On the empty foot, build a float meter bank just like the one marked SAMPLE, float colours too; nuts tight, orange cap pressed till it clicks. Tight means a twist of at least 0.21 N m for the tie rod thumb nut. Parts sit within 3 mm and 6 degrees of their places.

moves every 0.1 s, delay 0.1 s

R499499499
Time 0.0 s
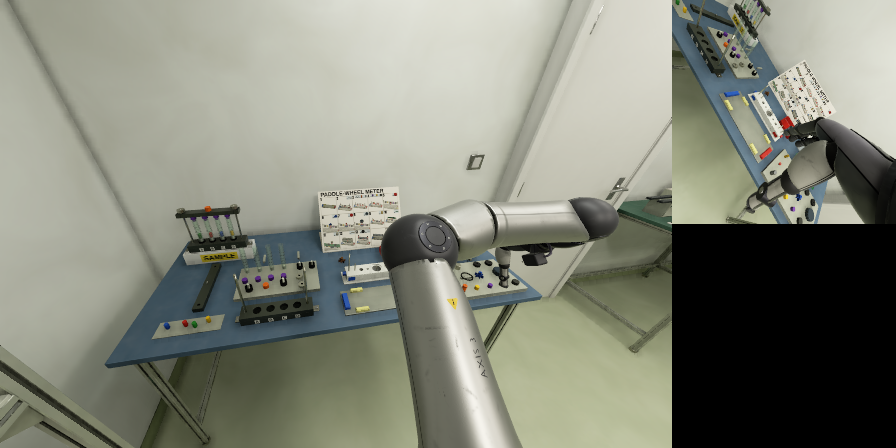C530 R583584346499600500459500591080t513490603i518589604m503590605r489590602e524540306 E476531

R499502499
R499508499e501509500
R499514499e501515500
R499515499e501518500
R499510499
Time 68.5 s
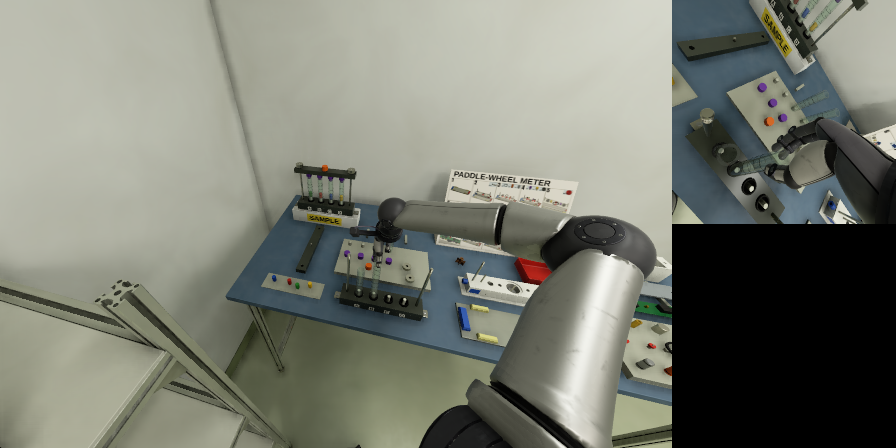C540 R529621357496595468514532594015t513524605i521552605m505552605r492537547e576547297 E476540

R498500494506500499500
R499500492507500499500
R499499491508500499500
R498500491508500499500
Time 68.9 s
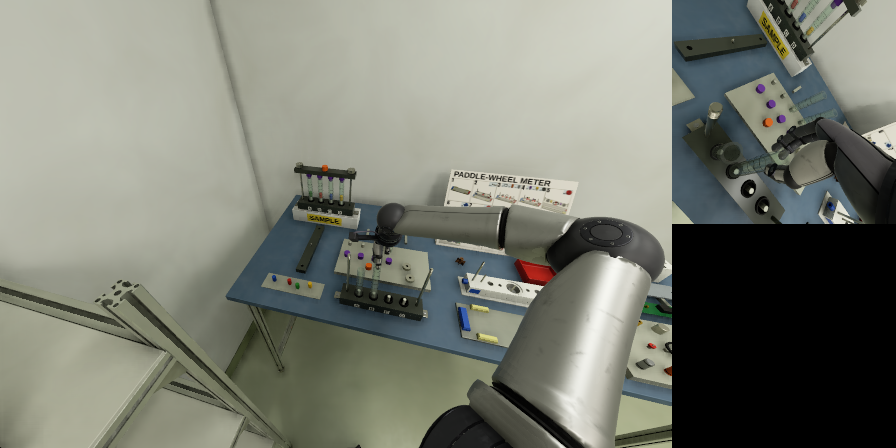C540 R529622356497596473514527595015t513524605i521552605m505552605r492537547e578547295 E476540

R498500491507500499500
R498500491506500499500
R498500491506500499500
R498500491507500499500
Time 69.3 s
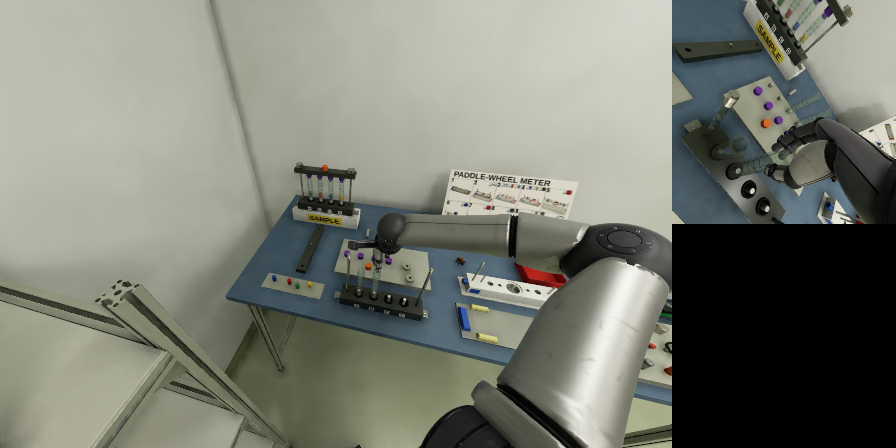C540 R529622353498598482515519597015t513524605i521552605m505552605r492537547e580547293 E476540

R498501491507500499500
R498500491507500499500
R497501491506500499500
R497501491506500499500
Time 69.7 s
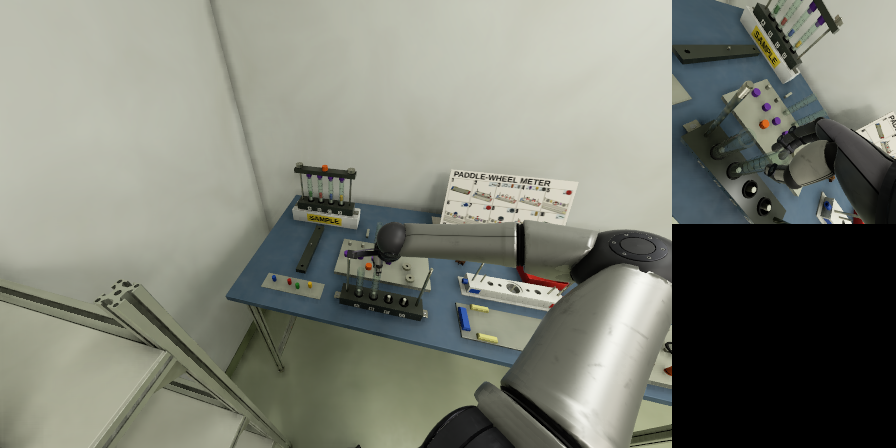C540 R529622350499600490515510598015t513524605i521552605m505552605r492537547e583548291 E476540

R497502491506500499500
R498502492506500499500
R498503493505500499500
R498502495504500499500
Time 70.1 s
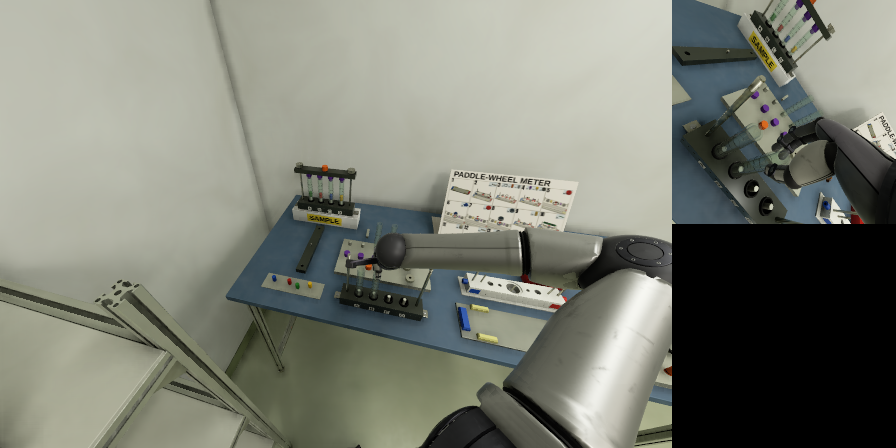C540 R528623348500600497515503599015t513524605i521552605m505552605r492537547e584550290 E476540

R499501497i499497499m499492497
hold
hold
hold
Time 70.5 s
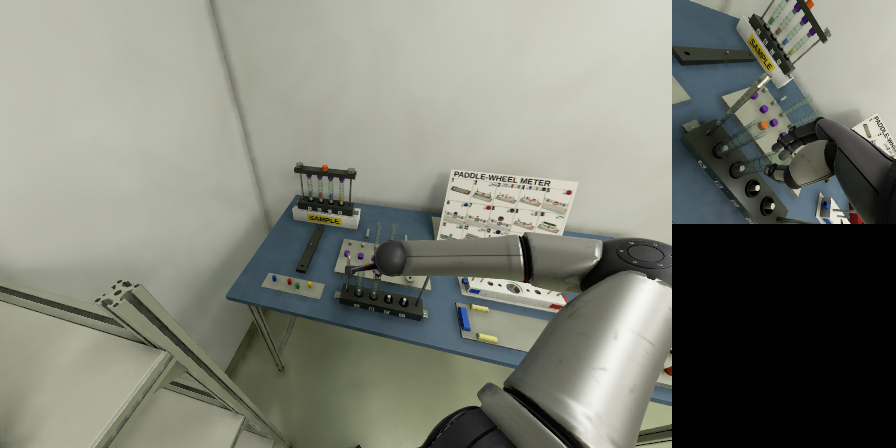C540 R528624347500600500515500599015t513524605i520552605m504551605r492537547e584550290 E476540

R499499499500501500500t500506499i500498500m500496498
Rt500501500i500499500m500499500
Rt500499500i500501500m500501500
Rt500498500i500503500m500503500
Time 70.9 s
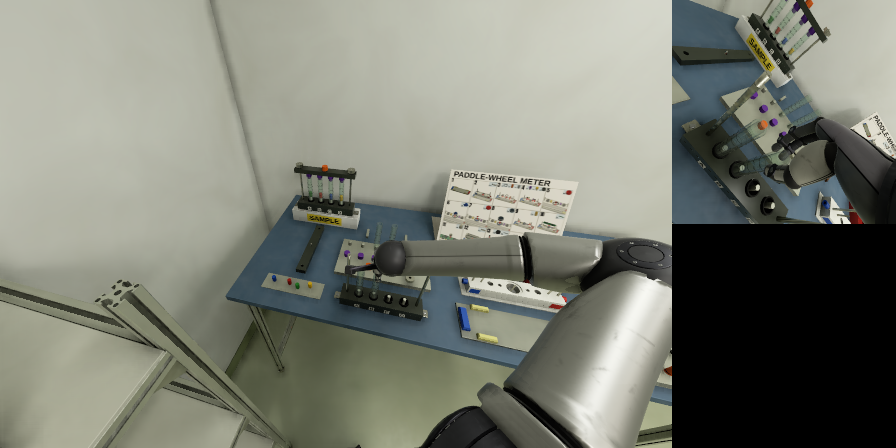C540 R528624347500600500516500599016t513523605i520552606m504552606r492537547e584550290 E476540

Rt500497500i500504500m500504500
Rt500495500i500507500m500507500r500499501
Rt500493500i500509500m500510500r500499504
R499500500r500499504
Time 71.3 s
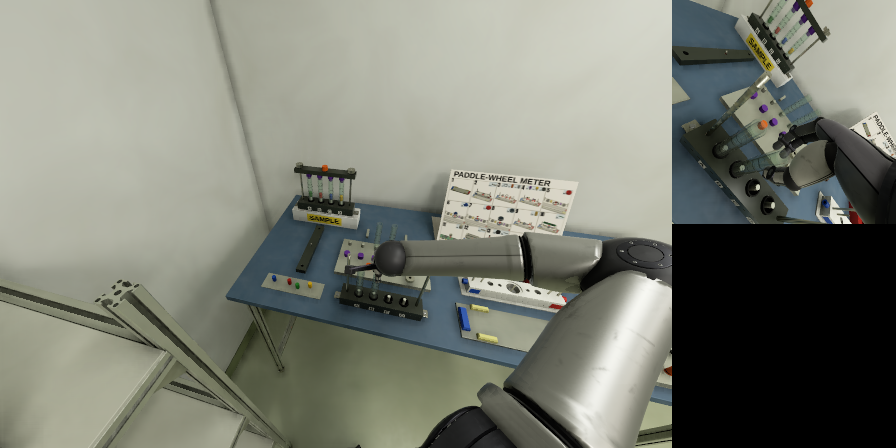C540 R528624347500600500516500599026t513519605i520558606m504558606r492536548e584550290 E476540

Rm501504500r500499505
Rr500499504
Rr500499504e503507500
Rt500500499e509519499
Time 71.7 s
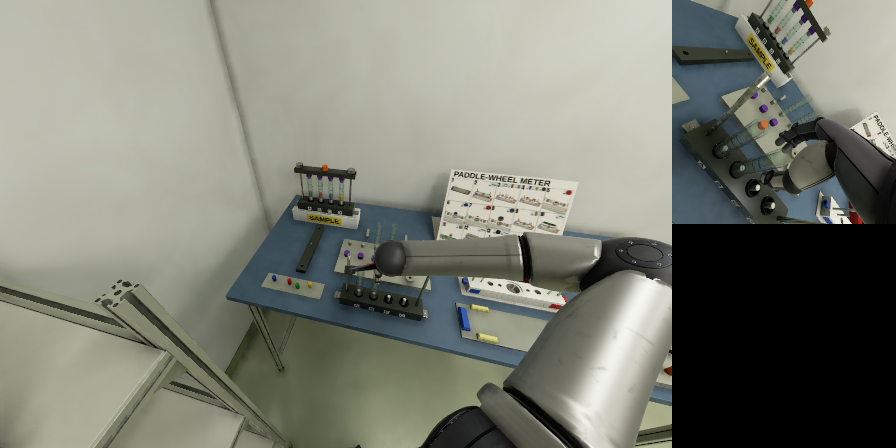C540 R528624347500600500516500599036t512514605i520563606m505564606r492534554e584550290 E476540

Re512530499
R499500499e512535499
Re510534499
Re507530499
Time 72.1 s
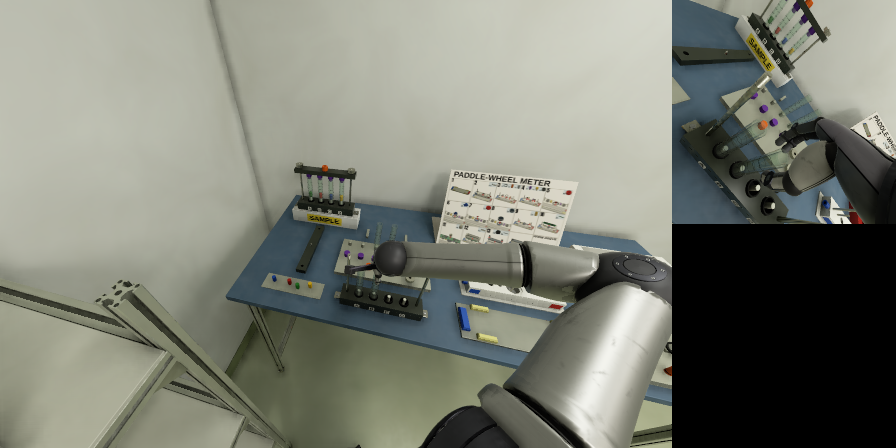C540 R528624347500600500516500599036t513515604i520563606m505564606r492534555e587557290 E476540

hold
hold
hold
hold
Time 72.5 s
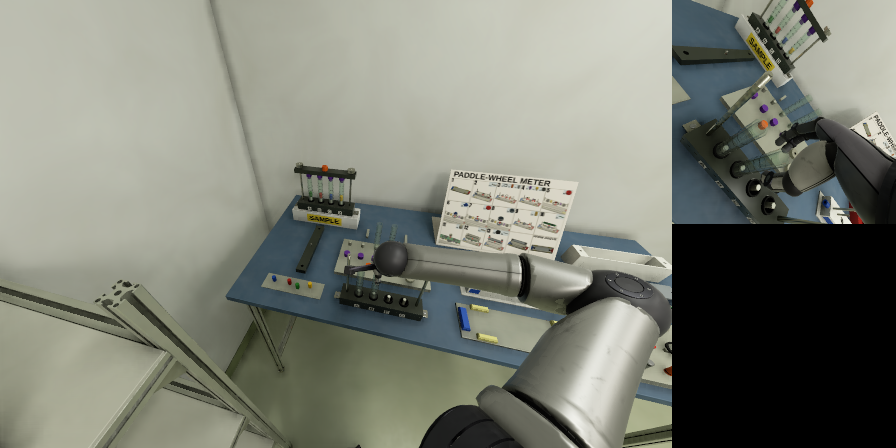C540 R528624347500600500516500599036t513515604i520563606m505564606r492534555e589565289 E476540

R500489500
R500480503
R502473512
R503474523500499500500i499501500
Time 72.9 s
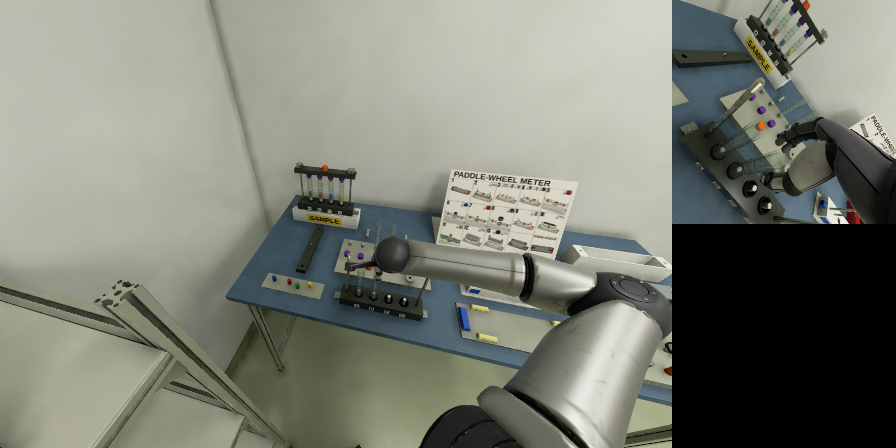C540 R528619348500600500516500599036t513515604i520563606m505564606r492534555e589564289 E476540

R505478538500498500500
R507482550500497500500e485480513
R509486558500497500500
R510489561501497501500
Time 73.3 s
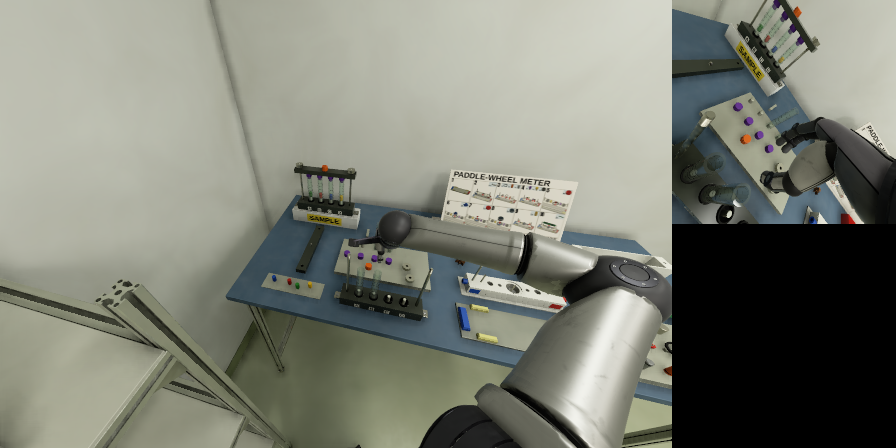C540 R531613363500600499513501599037t513515604i520564606m505564606r492534555e585557293 E476540

R511491563501497501500
R511494563501497501500
R510497564501497500500
R509503562501497500500
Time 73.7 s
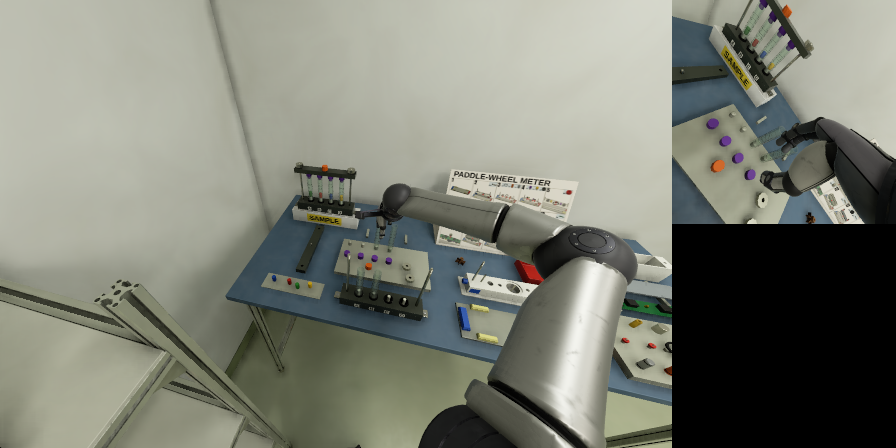C540 R534611384499600499510501599037t513515604i520564606m505564606r492534555e574552301 E476540

R508510556
R507517546501498500500
R506522531502498500500
R504523518
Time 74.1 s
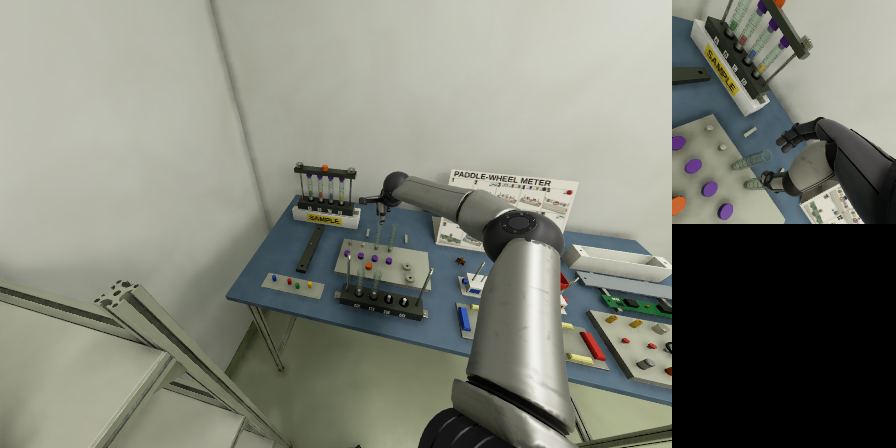C540 R537615400499600499507501600037t513515604i520564606m505564606r492534555e563555309 E476540

R502517507
hold
R500502499500500500500
hold
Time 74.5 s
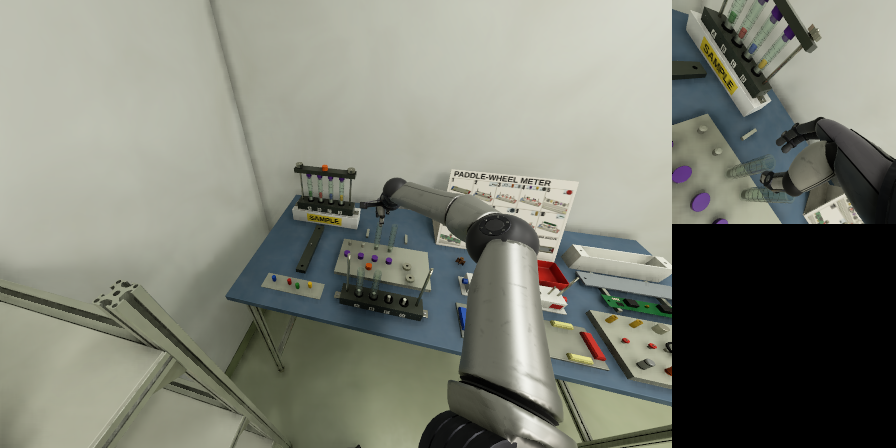C540 R538620403499600500507500600037t513515604i520564606m505564606r492534555e561557311 E476540

hold
hold
R500506499
R500512499t500504501i500495500m500495500
R500517499m500494500
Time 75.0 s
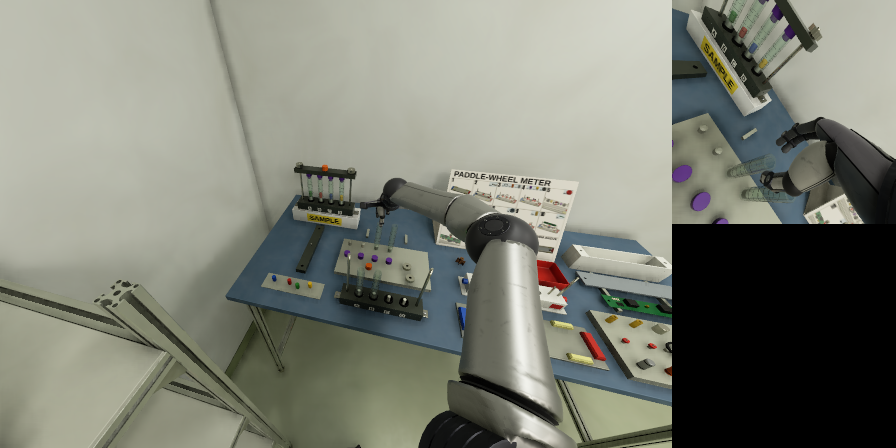C540 R538621403499600500507500600036t513515604i520564606m505563606r492534555e561558311 E476540

R500517499t500505500i500494499m500494499
R500512498t500506500i500494500m500494500
R500506498t500505500m500494500
Rt500505500i500496500m500495500
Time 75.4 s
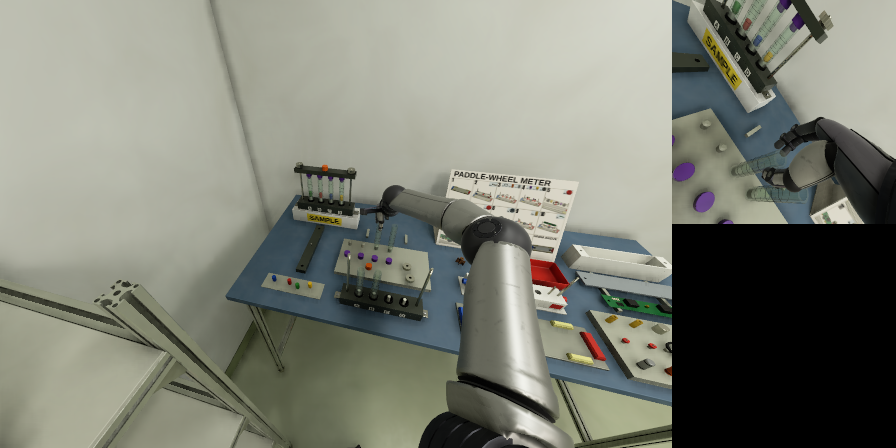C540 R538626403499600500507500600022t513521605i520556605m505555606r492534555e560560312 E476540

Rt500505500i500494500m500494500
Rt500500499m500499500
Ri500495500m500500499
Rt500507498i500499499m500496498
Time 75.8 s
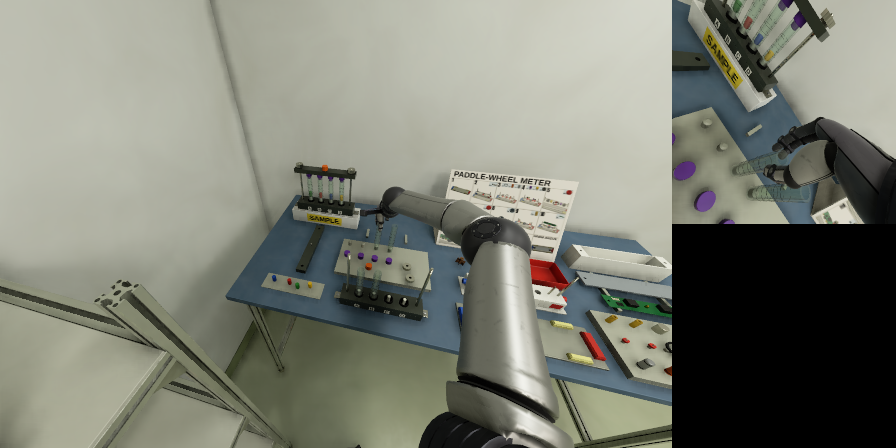C540 R538626403499600500507500600017t513522605i520551606m505552606r492534555e560560312 E476540

Rt501512498i500499499m500495498r500500498
Rt501510498
Ri499497499r500500497
R499491499e504502499
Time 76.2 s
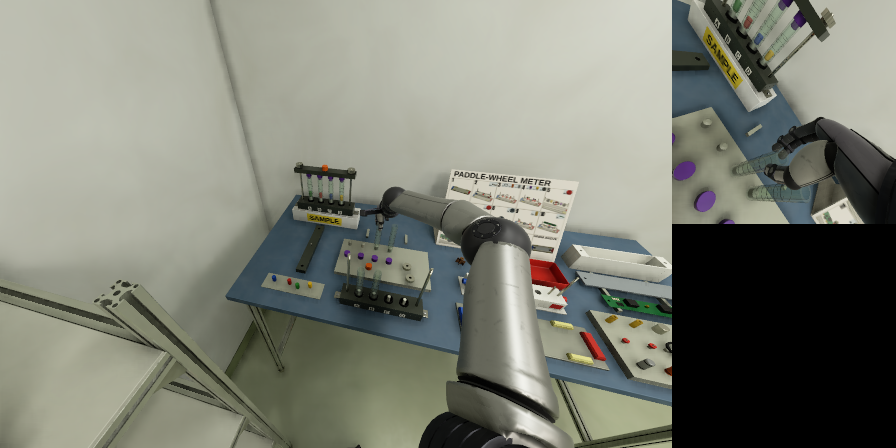C540 R538627403499600500507500600015t513524604i520552605m506552605r492534554e560560312 E476540

R499478499r500500498e505496497
R500466494499500500500
R500459486497499501500r500500498
R500460473494498501500
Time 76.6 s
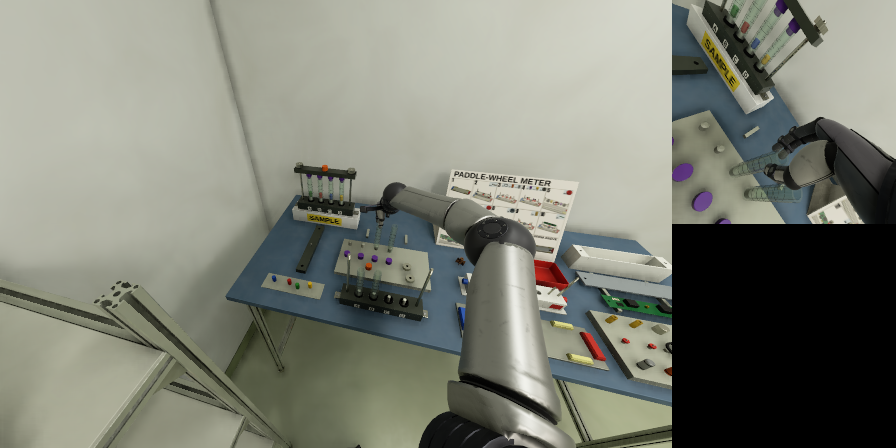C540 R538622402499600500507500600015t513524604i520552605m506552605r492534552e562559311 E476540

R499463460491498501500
R500470447489497500500m499495498r500501499
R501478437488497500500t500509498i500496499m499494498r500501499e539495470
R501487431488497500500t500510498r500501498e542506468
